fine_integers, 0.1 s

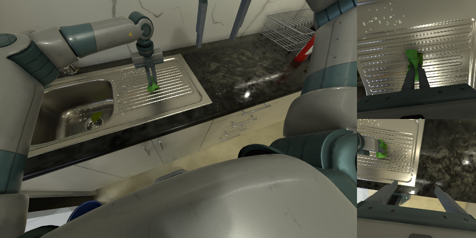R 515 -313 246, 0 0 -100, 0 -100 0, 128. L 638 -67 15, 0 1 -100, 1 -100 -1, 12. Camera 120 -25 461, 49 -18 -85, -34 -94 0
51527,-31271,24576,-31400,5,19,12800,63824,-6728,1496,-31342,-144,40,1158

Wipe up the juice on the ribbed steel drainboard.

51572,-31285,24553,-31404,5,10,12800,63763,-9633,1191,-31402,-124,1,587
